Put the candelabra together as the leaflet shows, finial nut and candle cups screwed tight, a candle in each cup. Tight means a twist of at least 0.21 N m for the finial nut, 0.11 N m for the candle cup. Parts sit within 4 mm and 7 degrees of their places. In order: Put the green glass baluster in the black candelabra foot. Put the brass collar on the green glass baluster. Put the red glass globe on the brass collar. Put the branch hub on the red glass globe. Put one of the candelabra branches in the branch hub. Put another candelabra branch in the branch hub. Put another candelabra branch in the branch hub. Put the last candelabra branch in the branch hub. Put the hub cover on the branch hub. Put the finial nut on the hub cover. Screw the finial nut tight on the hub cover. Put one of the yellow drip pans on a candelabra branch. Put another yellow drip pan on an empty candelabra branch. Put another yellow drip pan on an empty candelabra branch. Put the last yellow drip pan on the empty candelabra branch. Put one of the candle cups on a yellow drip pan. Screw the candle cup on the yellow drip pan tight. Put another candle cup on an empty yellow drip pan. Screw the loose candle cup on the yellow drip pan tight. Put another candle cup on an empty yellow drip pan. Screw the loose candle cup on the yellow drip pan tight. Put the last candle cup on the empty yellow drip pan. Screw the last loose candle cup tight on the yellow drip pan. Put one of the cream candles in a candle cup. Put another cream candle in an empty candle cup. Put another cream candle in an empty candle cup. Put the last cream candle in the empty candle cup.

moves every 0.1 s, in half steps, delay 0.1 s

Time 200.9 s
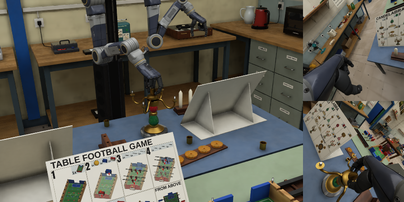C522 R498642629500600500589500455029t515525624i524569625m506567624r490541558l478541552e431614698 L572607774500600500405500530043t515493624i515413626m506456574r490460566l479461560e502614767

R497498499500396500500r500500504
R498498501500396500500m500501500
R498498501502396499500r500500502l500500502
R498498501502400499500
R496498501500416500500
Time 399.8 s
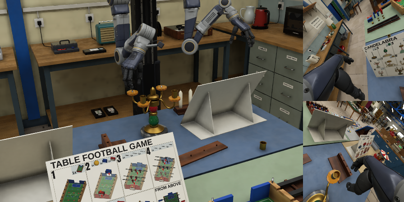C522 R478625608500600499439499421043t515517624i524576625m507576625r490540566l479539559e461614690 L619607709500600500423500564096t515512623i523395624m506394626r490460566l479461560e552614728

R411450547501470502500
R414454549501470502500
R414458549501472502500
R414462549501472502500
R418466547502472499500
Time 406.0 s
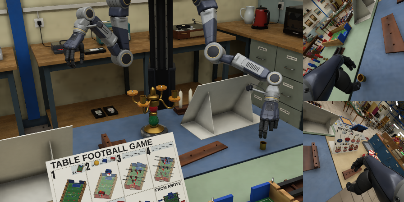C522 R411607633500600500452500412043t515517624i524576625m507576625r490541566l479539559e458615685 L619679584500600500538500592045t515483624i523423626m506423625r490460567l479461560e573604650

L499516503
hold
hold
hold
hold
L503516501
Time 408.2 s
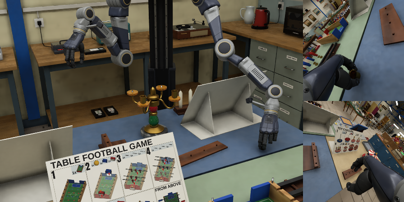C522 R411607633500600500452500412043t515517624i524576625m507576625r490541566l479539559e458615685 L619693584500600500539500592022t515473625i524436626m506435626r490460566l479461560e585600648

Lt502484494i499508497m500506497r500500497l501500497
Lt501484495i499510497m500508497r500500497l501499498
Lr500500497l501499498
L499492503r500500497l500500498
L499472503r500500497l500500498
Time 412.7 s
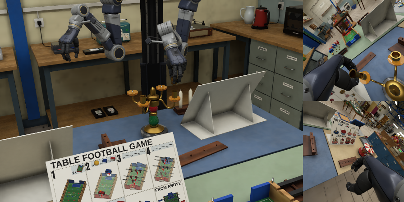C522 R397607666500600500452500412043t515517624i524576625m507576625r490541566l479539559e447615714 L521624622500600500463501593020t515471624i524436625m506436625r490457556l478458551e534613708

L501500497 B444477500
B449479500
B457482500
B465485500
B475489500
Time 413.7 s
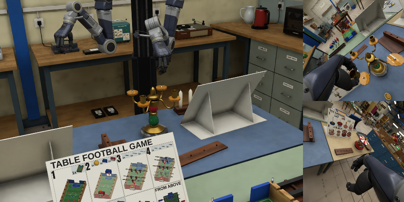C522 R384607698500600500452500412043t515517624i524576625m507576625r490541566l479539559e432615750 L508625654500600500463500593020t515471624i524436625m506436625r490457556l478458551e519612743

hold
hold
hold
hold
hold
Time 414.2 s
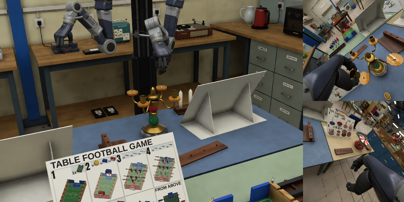C522 R384607698500600500452500412043t515517624i524576625m507576625r490541566l479539559e432615750 L507624654500600500463500593020t515471624i524436625m506436625r490457556l478458551e519612744

hold
L505516502
L508532503
L505534502
L504526500
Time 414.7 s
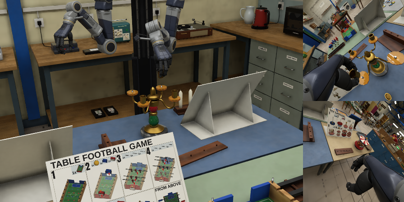C522 R384607698500600500452500412043t515517624i524576625m507576625r490541566l479539559e432615750 L508629654500600500463500593020t515471624i524436625m506436625r490457556l478458551e521613745

L503514501
hold
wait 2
L501498504
hold
L501506502
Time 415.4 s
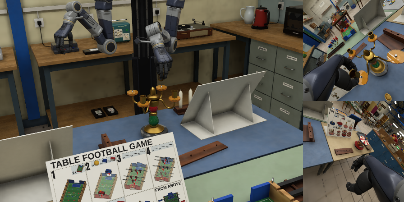C522 R384607698500600500452500412043t515517624i524576625m507576625r490541566l479539559e432615750 L508632654500600500463500593020t515471624i524436625m506436625r490457556l478458551e523614746

L501518502
L500524504
L500522504
L501514504
hold
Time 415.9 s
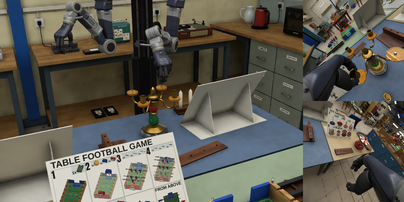C522 R384607698500600500452500412043t515517624i524576625m507576625r490541566l479539559e432615750 L508636654500600500463500593020t515471624i524436625m506436625r490457556l478458551e524614747

hold
hold
L501500502
L501506502
L503510503
L503510503
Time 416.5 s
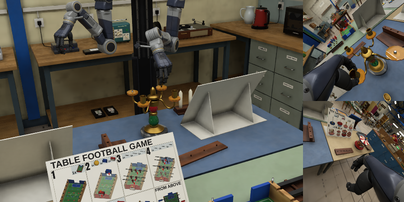C522 R384607698500600500452500412043t515517624i524576625m507576625r490541566l479539559e432615750 L508639654500600500463500593020t515471624i524436625m506436625r490457556l478458551e525614748

L503508503
L501498502
hold
L503500501
hold
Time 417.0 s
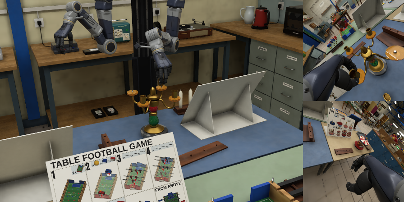C522 R384607698500600500452500412043t515517624i524576625m507576625r490541566l479539559e432615750 L508639654500600500463500593020t515471624i524436625m506436625r490457556l478458551e525614748

hold
hold
hold
L503496503
L503492503
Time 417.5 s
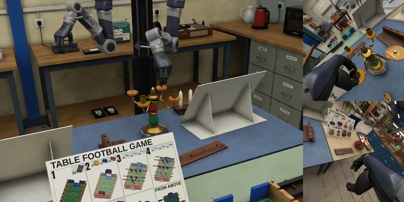C522 R384607698500600500452500412043t515517624i524576625m507576625r490541566l479539559e432615750 L508639654500600500463500593020t515471624i524436625m506436625r490457556l478458551e525614748

L503492501
L502496499
L502504499
L501508502
L501510504
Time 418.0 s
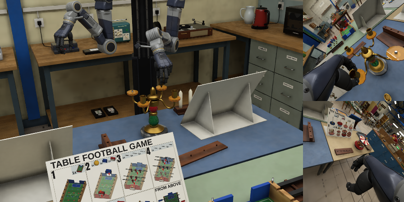C522 R384607698500600500452500412043t515517624i524576625m507576625r490541566l479539559e432615750 L508639654500600500463500593020t515471624i524436625m506436625r490457556l478458551e525614748

L501508504
L501506504
hold
L501498502500500500500
hold
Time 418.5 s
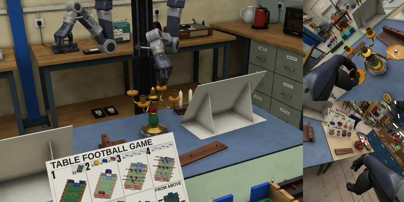C522 R384607698500600500452500412043t515517624i524576625m507576625r490541566l479539559e432615750 L508640654500600499463501593020t515471624i524436625m506436625r490457556l478458551e526614748

hold
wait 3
L501500504500502500500
L501500504501520502500
L501500502503544501500
L501500502500568500500
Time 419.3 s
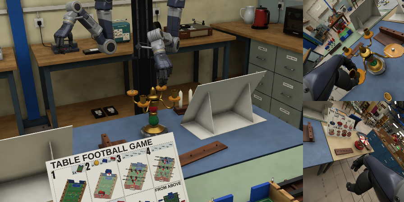C522 R384607698500600500452500412043t515517624i524576625m507576625r490541566l479539559e432615750 L508640654500600500473500596020t515471624i524436625m506436625r490457556l478458551e527614749

L501500504500584500500
L501500504501592502500
L501500504501594502500
L501500504499594503500
L501500504499594503500
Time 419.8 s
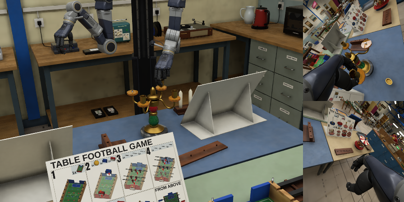C522 R384607698500600500452500412043t515517624i524576625m507576625r490541566l479539559e432615750 L508640654500600501551499586020t515471624i524436625m505436625r490457556l478458551e529615748

L501500502498594501500
L501500502500594500500
L501500502500594500500e484470410
L501500502501592502500
L503500501501576502500
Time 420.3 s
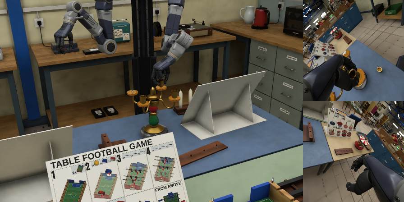C522 R384607698500600500452500412043t515517624i524576625m507576625r490541566l479539559e432615750 L508640654499600501599501514020t515471624i524437625m505436625r490457556l478458551e524609727

L503500501498556501500
L501500504498530501500t500484495m501507497
hold
hold
Lt500488497i499507498m500505498
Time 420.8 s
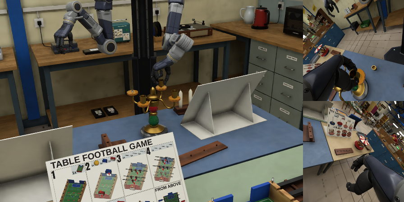C522 R384607698500600500452500412043t515517624i524576625m507576625r490541566l479539559e432615750 L509640654499600501598502480020t514471624i524437625m506436625r490457556l478458551e525605717

L501500502499492498500t500496499i499502499m500502499
L501500502499474498500t500501500i500499500m500499500
L501500504500452500500t500502500i500498500m500498500
L501500502500428500500t501503500i500497500m500497500
L501500502500410500500t501503500i500497500
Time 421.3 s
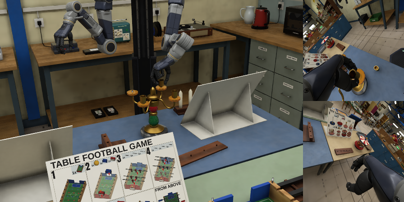C522 R384607698500600500452500412043t515517624i524576625m507576625r490541566l479539559e432615750 L508640654499600501600501499024t514473624i524435625m507434625r490457556l478458551e524607721

L501498504500402500500
L501498504500402500500i500498500m500499500r500502503l500501504
L501498502499404498500m500499500r500501503l500501503
L500498500499404498500m500499500r500503504
L498498501500406500500r500501505l501502503
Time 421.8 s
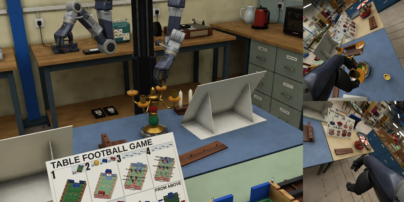C522 R384607698500600500452500412043t515517624i524576625m507576625r490541566l479539559e432615750 L509640654500600501556499583030t515476624i524431625m507431625r490458559l478459554e527614744

L498500501500406500500i500499500r500500504l501502503
L498500501499404498500r500500504l501501503
L499500503499402498500e470494490
L498498501499400498500r500500502l500500502
L498500501500400500500r500500502
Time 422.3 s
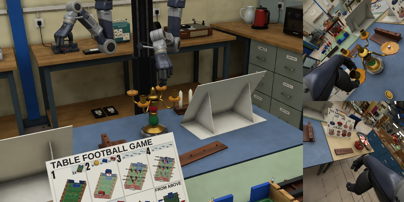C522 R384607698500600500452500412043t515517624i524576625m507576625r490541566l479539559e432615750 L508640654500600500478500598031t515476624i524430625m507431625r490460564l479461557e528615749

L501500502502400499500l500500502
L501498502502400499500
L501498502501400497500
L501500504504400499500
L501498504502416499500
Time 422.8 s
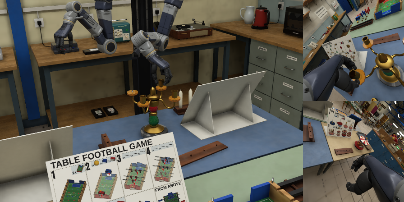C522 R384607698500600500452500412043t515517624i524576625m507576625r490541566l479539559e432615750 L508640653500600499408500540031t515476624i524430625m507431625r490460566l478461560e509608737

L501498504502436499500
L503500503502462499500
L503498503500486500500
hold
hold
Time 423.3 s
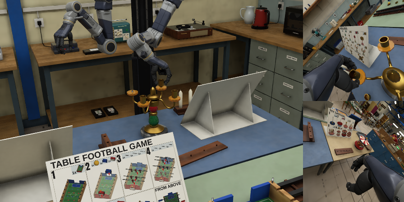C522 R384607698500600500452500412043t515517624i524576625m507576625r490541566l479539559e432615750 L508640653501600501400501490031t515476624i524430625m507431625r490460566l478461560e500600726

Lt500498500i500501500m500502500
Lt500490500i500510500m500510500
Lt501497500i500501500m500501500
Lt501492498i499503499m500502499r500500498l501499498
Lt502486496i499504498m499505497r500500497
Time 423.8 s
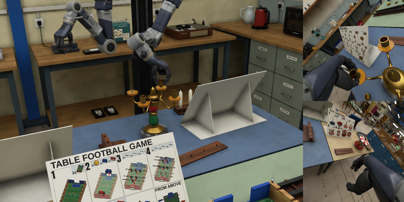C522 R384607698500600500452500412043t515517624i524576625m507576625r490541566l479539559e432615750 L508640654501600501400501491024t515473625i524434625m507434625r490460566l478461560e500600726

Lt501485495i499506498m499507497r500500497l501500497
L503498501500502500500t501489497i500505499m500506498r500500497l500500497
L505498502500518500500t500491498m500505499r500500497e501508514
L505498502500540500500r500500497l500500498
L503500503499566503500r500500497l501499498
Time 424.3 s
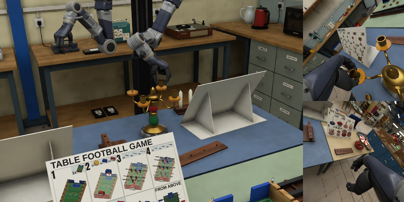C522 R384607698500600500452500412043t515517624i524576625m507576625r490541566l479539559e432615750 L508640653501600501400501500021t515471624i524435625m506435625r490460561l479460555e500600728

L503500503499588503500
L503500503500598500500r500499497l500499498
L503500503500598500500t501489497i499504499l500500498
L503500501501598502500t501487496i499505499m500505498l500499498
L503500501499598503500t501485496i499506499m500506498r499499498l500499499
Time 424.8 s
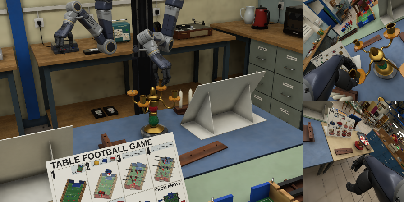C522 R384607698500600500452500412043t515517624i524576625m507576625r490541566l479539559e432615750 L508640654500600501434500575021t515471624i524435625m506435625r490459558l479459552e516612742

L503500501499600503500
L501500502498600501500i499506498r499499499
L501500502498596501500r500498499
L500500500501594502500
L498500501501594502500
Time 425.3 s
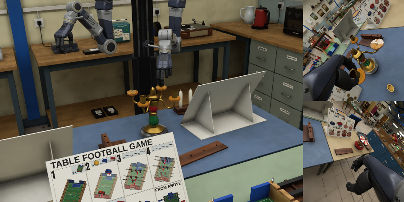C522 R384607698500600500452500412043t515517624i524576625m507576625r490541566l479539559e432615750 L509640654500600500521500598020t515470624i524435625m506435625r490457556l478458551e530615750

L499500503499596503500
L499500503499598503500
L498500501500598500500
L499500503500600500500
L499500503501600502500
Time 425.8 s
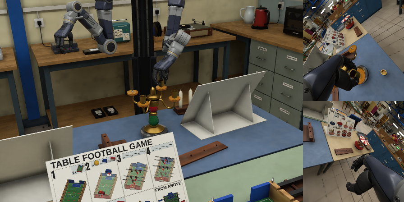C522 R384607698500600500452500412043t515517624i524576625m507576625r490541566l479539559e432615750 L509640654500600501586500552020t515471624i524435625m506436625r490457556l478458551e525612735

L499500503501588502500
L499498503500568500500
L499498503500544500500t500485496
hold
L500500504
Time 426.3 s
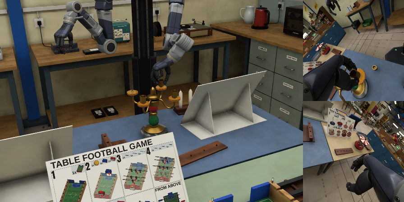C522 R384607698500600500452500412043t515517624i524576625m507576625r490541566l479539559e432615750 L509640653499600501599501483020t515471624i524435625m506436625r490457556l478458551e526605717

Lt499490497i499504499m500504498
Lt499491497
Lt500496499i500502500m500502499
L499500503500498500500t501500500i501500500m500500501
L499500503500482500500t501501500i500498500m500499500
